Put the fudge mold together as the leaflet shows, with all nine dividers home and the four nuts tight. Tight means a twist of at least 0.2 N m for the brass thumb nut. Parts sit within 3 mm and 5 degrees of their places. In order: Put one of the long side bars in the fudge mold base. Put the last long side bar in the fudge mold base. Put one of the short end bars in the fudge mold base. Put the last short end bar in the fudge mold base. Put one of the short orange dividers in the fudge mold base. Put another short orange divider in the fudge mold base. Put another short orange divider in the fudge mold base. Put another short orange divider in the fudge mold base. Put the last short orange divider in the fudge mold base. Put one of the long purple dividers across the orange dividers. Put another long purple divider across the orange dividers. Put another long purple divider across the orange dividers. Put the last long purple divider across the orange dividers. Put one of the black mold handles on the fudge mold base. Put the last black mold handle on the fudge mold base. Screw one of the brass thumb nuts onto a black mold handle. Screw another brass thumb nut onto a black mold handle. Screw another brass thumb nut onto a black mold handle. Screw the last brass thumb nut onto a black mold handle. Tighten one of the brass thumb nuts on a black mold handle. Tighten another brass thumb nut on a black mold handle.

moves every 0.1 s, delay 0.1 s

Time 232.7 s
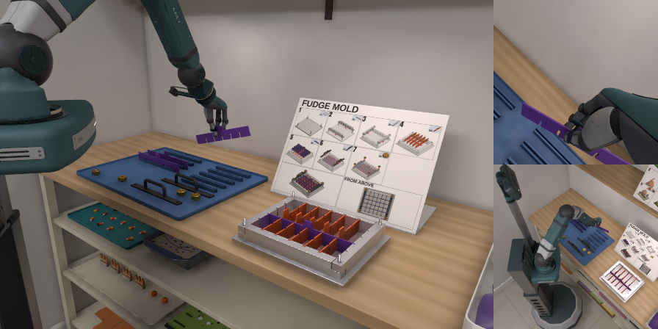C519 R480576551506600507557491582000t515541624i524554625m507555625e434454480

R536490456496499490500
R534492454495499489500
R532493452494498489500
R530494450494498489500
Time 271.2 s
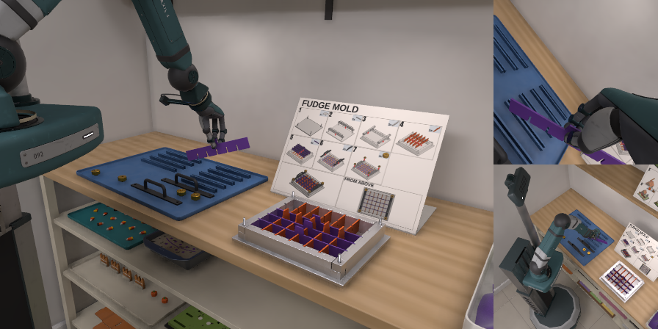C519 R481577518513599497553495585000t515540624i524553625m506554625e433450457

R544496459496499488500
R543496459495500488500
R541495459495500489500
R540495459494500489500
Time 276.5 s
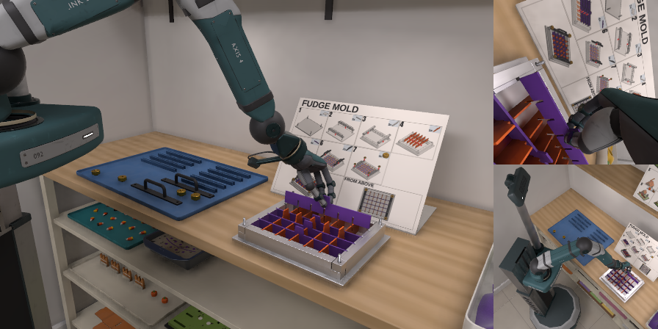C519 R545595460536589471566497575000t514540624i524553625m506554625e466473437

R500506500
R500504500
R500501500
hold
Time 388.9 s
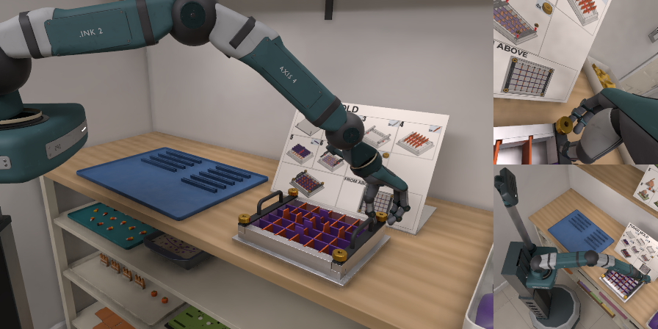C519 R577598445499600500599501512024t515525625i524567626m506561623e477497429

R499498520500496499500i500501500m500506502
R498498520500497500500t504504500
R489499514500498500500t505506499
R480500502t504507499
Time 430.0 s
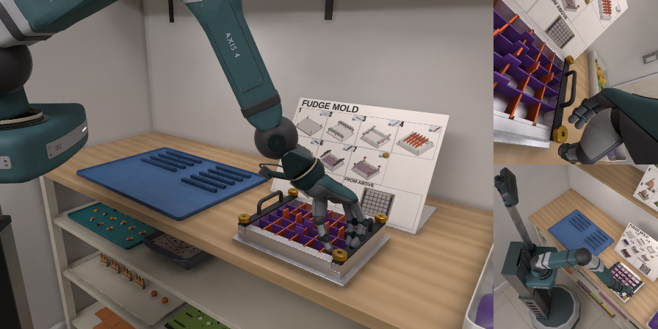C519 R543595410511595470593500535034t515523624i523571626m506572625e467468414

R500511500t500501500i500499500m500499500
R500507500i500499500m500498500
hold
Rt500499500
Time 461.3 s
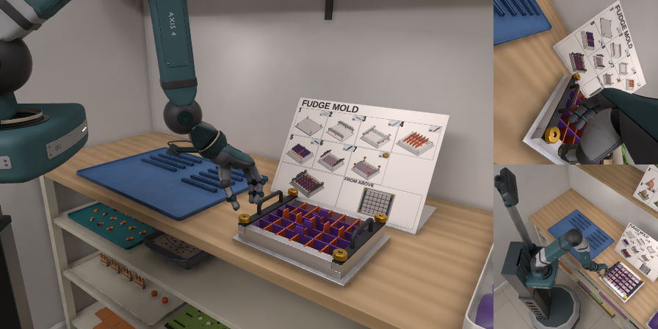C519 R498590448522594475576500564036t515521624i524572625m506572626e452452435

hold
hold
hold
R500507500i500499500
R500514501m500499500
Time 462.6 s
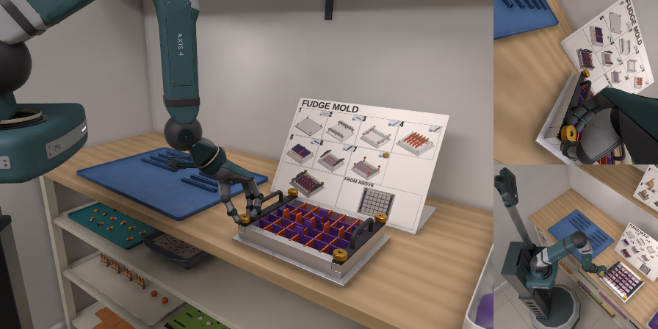C519 R498598448521595475577500564027t515526624i524568625m506568625e458460437

Rt500499500i500496500
Ri500495500
R500501500499500501500i500494500m500494500
Rm500494500
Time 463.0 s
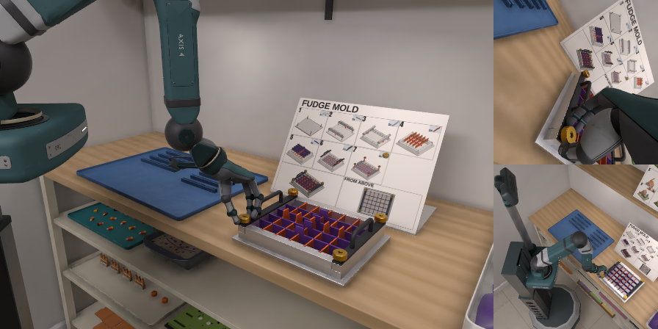C519 R498598449521595475576499564026t515524624i524565625m506564626e458460438

Ri500495500m500494500
R499501499500500500500i500494499m500499499
Rt501507499i499495499m500495498
Rt502523494i498489496m499489494
Rt504536487i497483493m499482491
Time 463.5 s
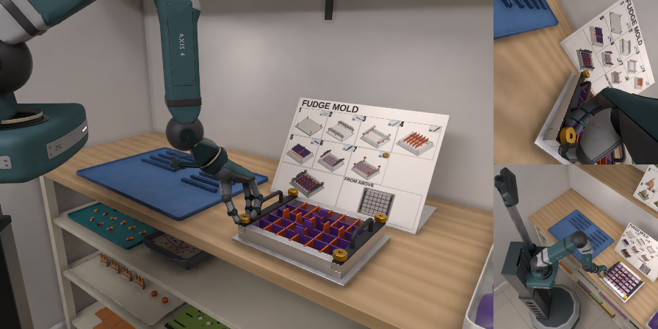C519 R498598449521595475576500565021t515524624i524561626m506560626e458460438

Rt504539483i496480491m499480489
Rt504539483i496479491m499479489
Rm499479489
Rt505535485m504483491
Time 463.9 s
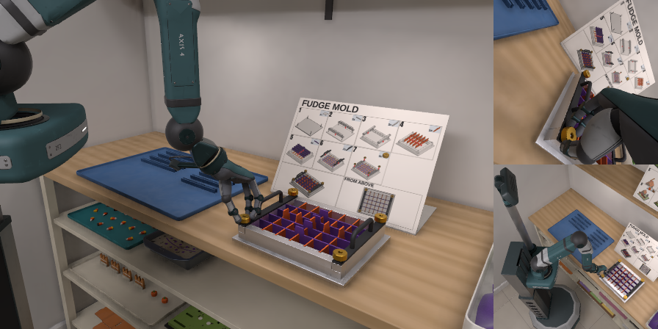C519 R498598449521595475576500565017t514527624i522561626m502557625e458460438

Rt505536484m502482491
Rt504538483i498478491m499480490
R498502499m497480489
Rt502540482i497479491
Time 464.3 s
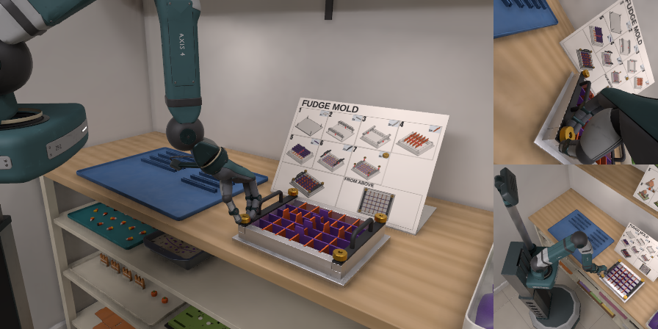C519 R499598449521595475576500564018t516526624i524560626m508559626e458460437

hold
Rt502529490i497484494m502484492
R499501499t501510498i499494499m502496499
Rt500499500i500501500m501503501
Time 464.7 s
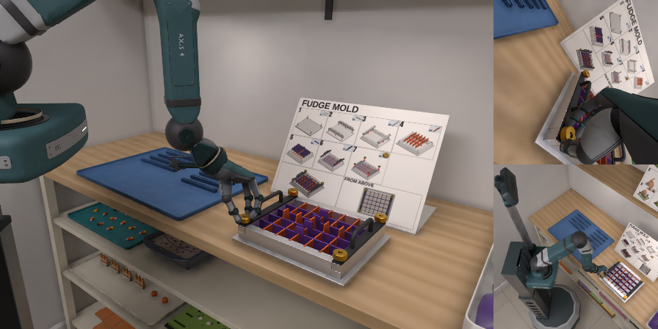C519 R499598449521595475576499564017t516527624i525560626m505557625e458460437

Rt500497500i499503500m499504500
Rt500511498i498494498m502496498
Rt502527493i497486496m501487495
Rt504540485i496478492m500480491
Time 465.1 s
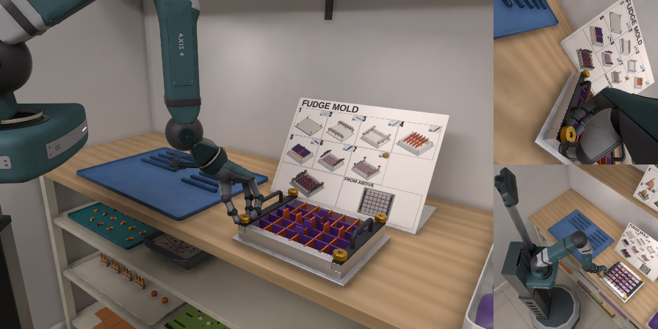C519 R498598449521595475576500564020t516526624i524562626m505561626e458460437

Rt505543480i496476490m499478488
R500502499
Rm503484491
Ri489481491
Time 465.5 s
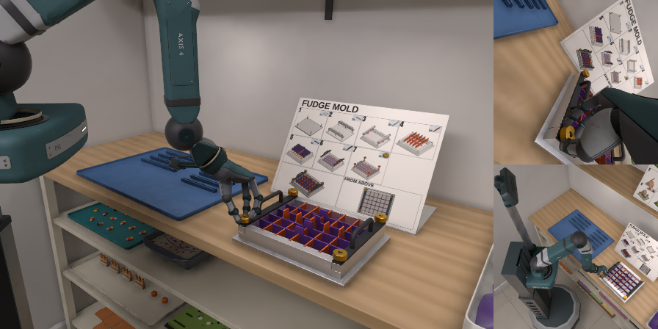C519 R499598448522594475577499564014t517528625i531557625m505556624e458459437

Rm499483491
hold
R500500500500500500500i497475489
hold
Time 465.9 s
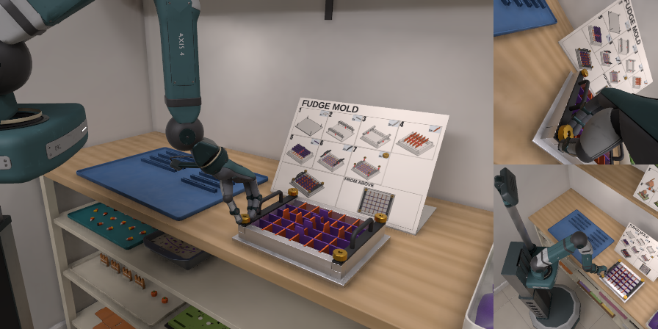C519 R499598448522594475577499564018t518527625i520561626m509557625e458459437

hold
hold
R500500500500500500500
hold
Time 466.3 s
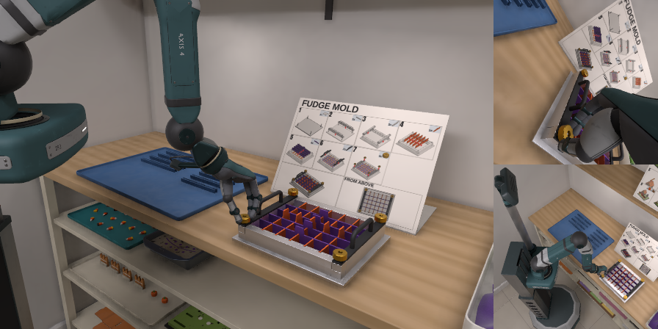C519 R499598448522594475577499564017t518527625i519561626m508557625e458459437

Rt502544479
hold
Rt501543481i501476490m497483491
R499501500t500522493i502488496m498492496
R498502500500500501500t500499500i501500500m501500500
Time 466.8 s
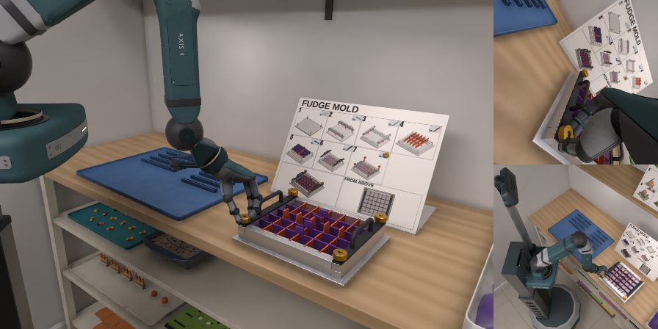C519 R499598448522594475576499564017t517527625i518562626m506556625e458460437

R498503500t501497500i501502500m503503500
Rt501496500i498504500m501505500
Rt500492499i499510499m501514500
Rt499494499i502511499m500516500
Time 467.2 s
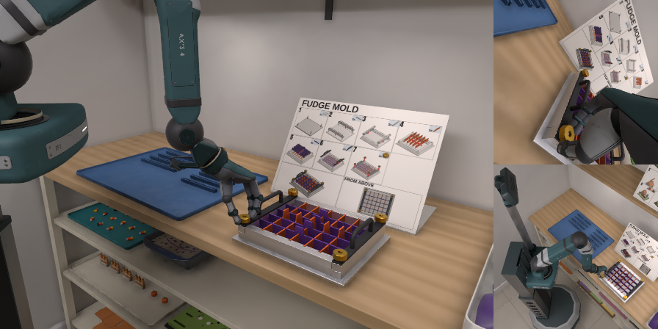C519 R499598448521594475577499564027t518522625i519566626m507563625e459460437

Rt498499499i502506499m500513500
Ri503501500m499504500
Rt498503500i502498500m499498500
Rt499502500i503498500
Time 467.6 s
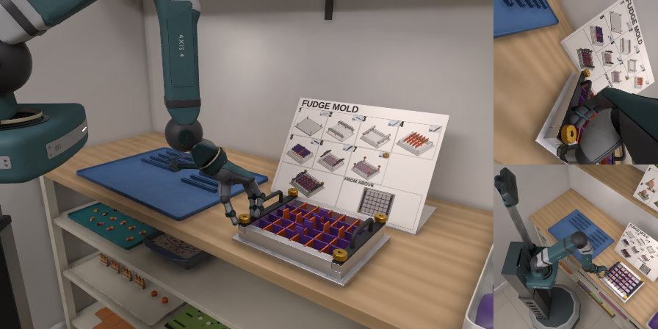C519 R498598448521594475576499564037t516521624i522572625m507573625e459460437

R500497500i502498500
R499492500i502498500
R500484500i500499500
R500478500
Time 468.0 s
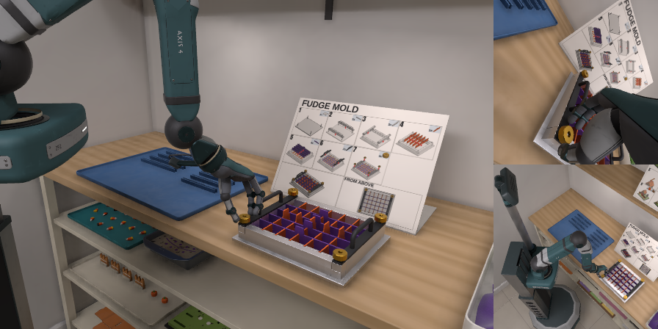C519 R498595448521594475576499564034t515522624i524570625m506571625e456457437

R500481500i499501500
R500491500i500501500
hold
R501500500
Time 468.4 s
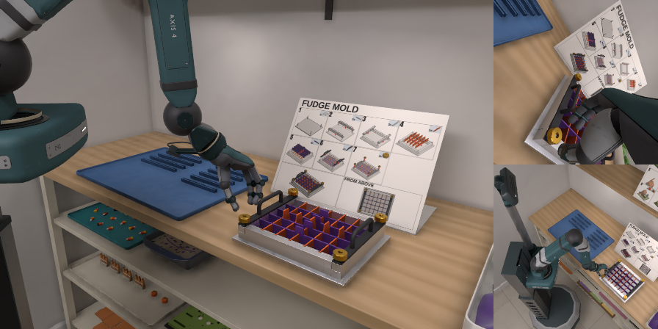C519 R498590449521595475576500564034t515522624i524571625m506571625e452453436

hold
R500504500
R500510500499499501500
R500514500t500503500i500499500
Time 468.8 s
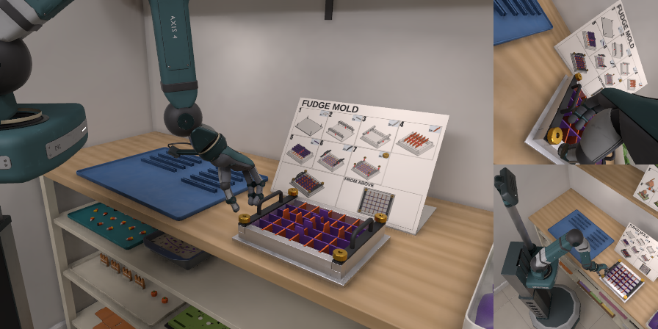C519 R498592449521594475576500565034t515522624i524571625m506571625e454454436

R500514500t501509498i499495499m500497499
R500513499t500505500i500497500m500499500
R500512499t501513497i499493498m500493498
R499509499t500502500i500499500m500499500
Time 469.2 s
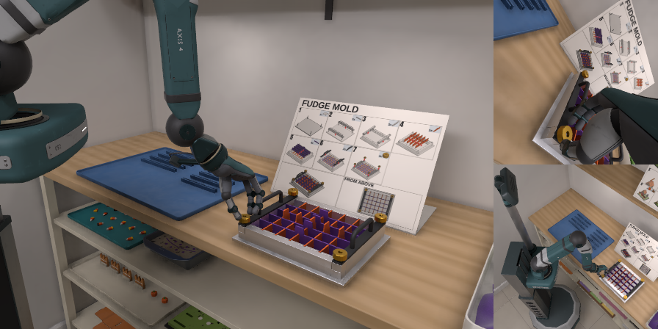C519 R498598448521594474576501565025t515528623i524567625m506569624e458459437

R500505500t500495501i500503500m500501501
Rt500493502i501505501
Rm500501501
Rt500499500m500496500
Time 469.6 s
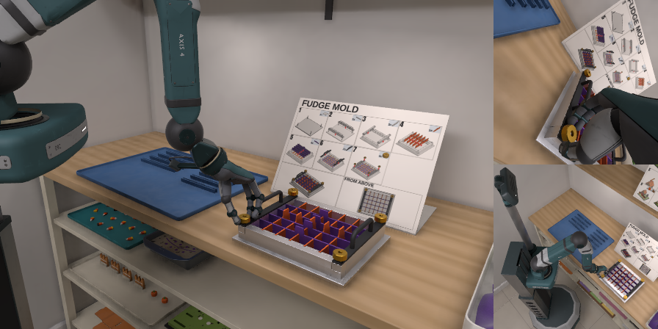C519 R498599448521594475576501565030t515523625i523567624m506569625e458460437

Ri500504501m500496500
R500501500500500500500i500503501m500496500
Rm500496500
Rm500496500
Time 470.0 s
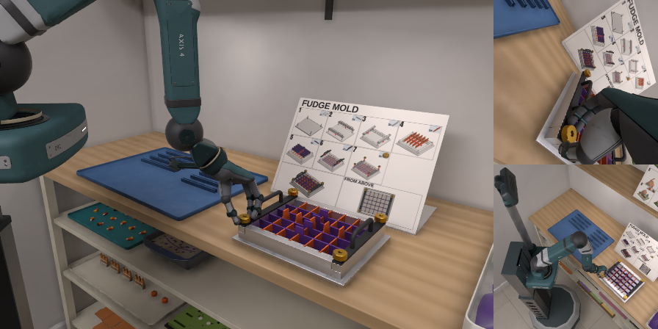C519 R498599448521594475576500565027t515524624i523567624m506565625e458460437

Ri501503501m500496500
Rt501508499i500499500m500497499
Rt502523493i499492498m499490495
Rt504536486i498485496m499484492
Rt504536484i498484495m499483491
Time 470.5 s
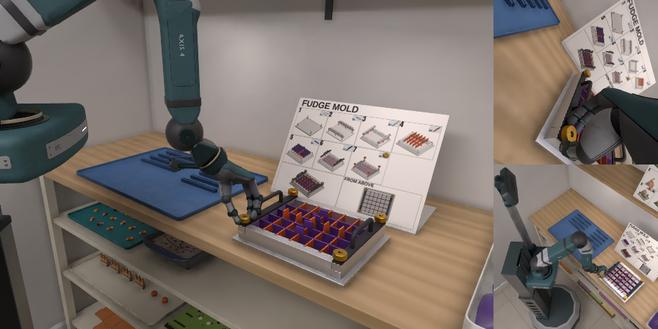C519 R498599448521594475576500565020t515528623i523564624m506562625e459460437

Rt504536484i499485495m499481491
R501499500t504536484i499484495
hold
R501500500
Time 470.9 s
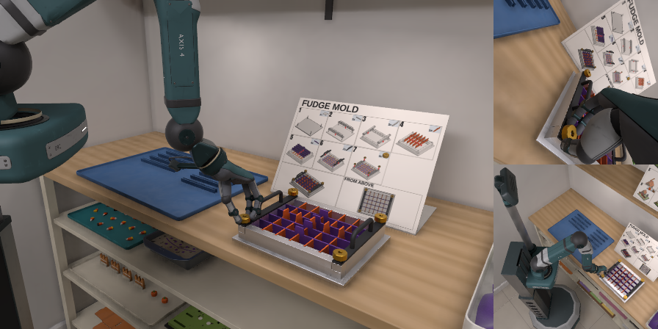C519 R498599448521594475576500565017t515529624i524563624m504560624e458460437

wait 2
R501500499504506503500
R502500498508512506500
R502499498510515506500
R502499497510516506500
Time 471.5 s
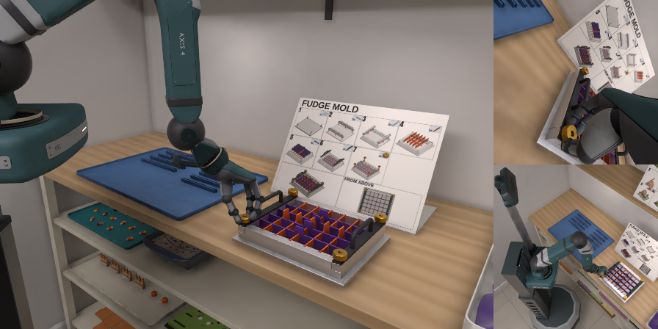C519 R498599448513597480583500556017t514529624i524562624m504560624e458459436

R502500497510516506500
R502500497510516505500
R502500497510516504500
R502500497511516503500t507537483i497485494
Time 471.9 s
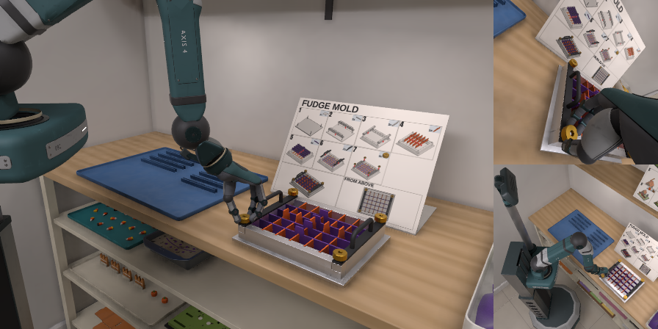C519 R498599448503600492593500536017t513529624i524562624m504560624e458459435

R501500497511516503500
R501500498510516502500
R501500498508512501500
R501500499506508500500
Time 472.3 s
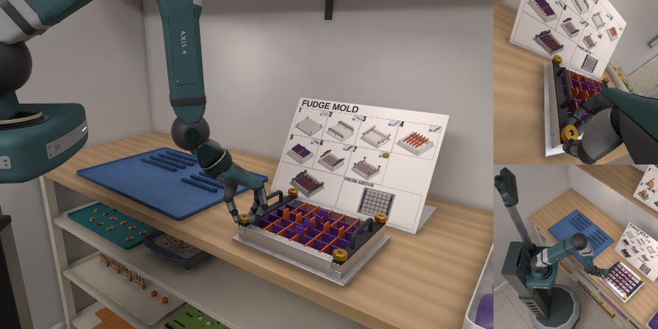C519 R498599448499600507599500514016t511530623i525562624m504559624e459459433

R501500499504506500500t511536483i496484493m501484493
R501500499504506500500
R501500499504506500500
R501500499504505500500
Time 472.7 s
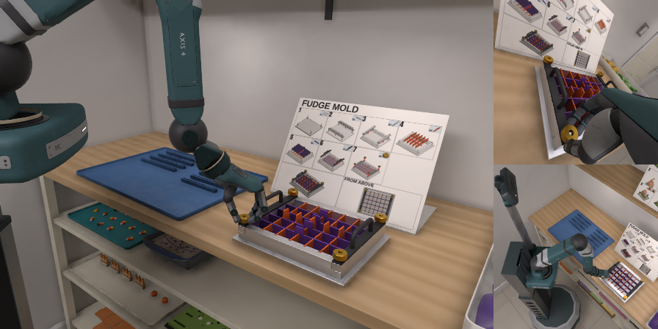C519 R498599448500599513600500506016t510530623i523563624m504559624e459460433

R501500499504505500500
R501500499504505500500t512536483i497483493m502485493
R501501499504506500500
R501501499504506500500
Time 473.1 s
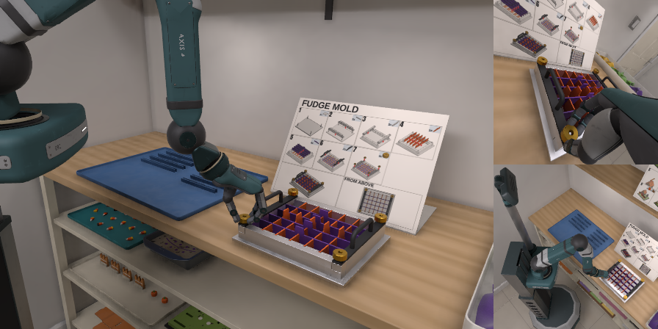C519 R498599447500598518600500498016t511530623i523563625m505560624e460460432

R501500500504505500500
R501500501504505500500
R500501501504505499500t512536483m498485493
R500500501505505499500
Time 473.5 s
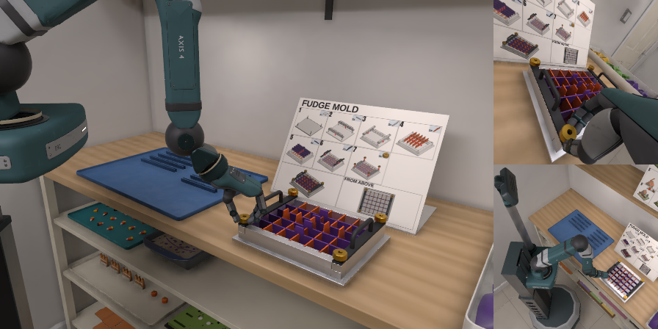C519 R498599447502597523600501491016t511530623i522563625m507560624e460461432

R500500501504505499500
R500501501504505499500t514536483
R500501500505505499500
R500500500504505499500
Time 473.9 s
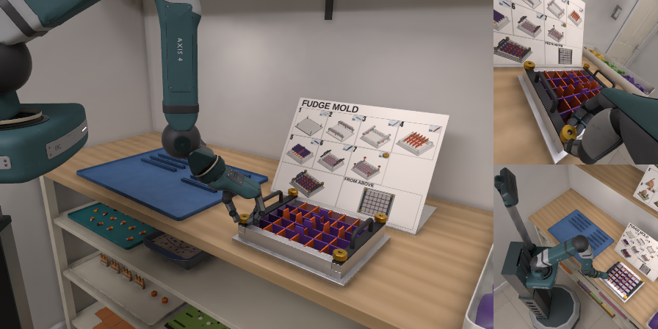C519 R498599447505596529599500484016t510531623i522564625m505560624e461462432

R501500501503503500500
Rt516536483i498481492
R501500501
hold
